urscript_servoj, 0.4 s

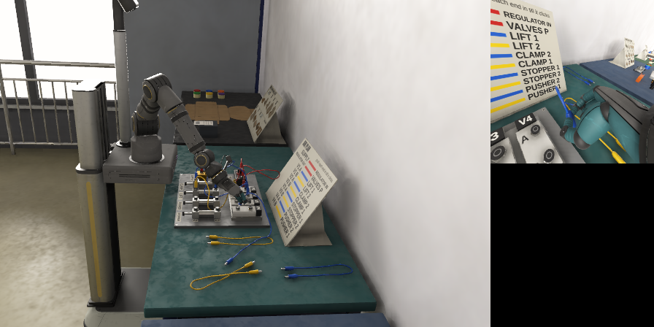R joints 70 37 25 110 142 9 -123, 460 -329 104, 46 25 -85, 47 -88 0, 2, tips 15 28 90, 15 47 91, 5 38 52. Torso joints 592. Base. Camera 345 -1685 832, 8 92 -39, 100 -6 6
servoj([1.2194, 0.6484, 0.4312, 1.9197, 2.4768, 0.1594, -2.1451])
rq_move(248)
set_thumb([0.015, 0.028, 0.090])
set_index([0.015, 0.047, 0.091])
set_middle([0.005, 0.038, 0.052])
set_torso([0.592])
set_base([0.000, 0.000, 0.0000])

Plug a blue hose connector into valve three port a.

servoj([1.3244, 0.7555, 0.5560, 2.0623, 2.4186, 0.5295, -2.0259])
rq_move(255)
set_thumb([0.017, 0.046, 0.080])
set_index([0.019, 0.031, 0.079])
set_middle([0.005, 0.038, 0.053])
